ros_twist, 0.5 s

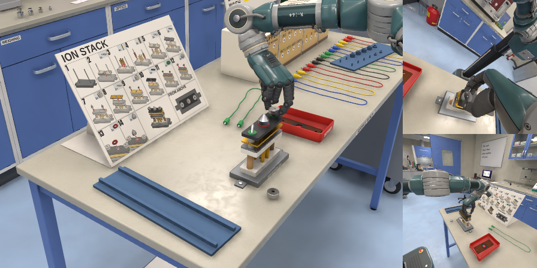R 437 -426 145, 1 1 -100, -94 35 0, 19, tips 15 28 124, 24 61 125, 6 62 126, -10 43 56, -22 42 51. Base. Camera 167 529 636, 38 -78 -50, -90 -44 0

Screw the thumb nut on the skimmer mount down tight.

twist: {linear: {x: 0.000, y: 0.002, z: 0.002}, angular: {x: 0.01, y: 0.01, z: -2.24}}
gripper: {position: 0.004}
thumb: {thumb_x: -0.001, thumb_y: -0.008, thumb_z: 0.004}
index: {index_x: 0.000, index_y: 0.004, index_z: 0.002}
middle: {middle_x: 0.001, middle_y: 0.005, middle_z: 0.004}
ring: {ring_x: 0.000, ring_y: 0.000, ring_z: 0.000}
little: {little_x: 0.000, little_y: 0.000, little_z: 0.000}
cmd_vel: {linear: {x: 0.000, y: 0.000}, angular: {z: 0.000}}
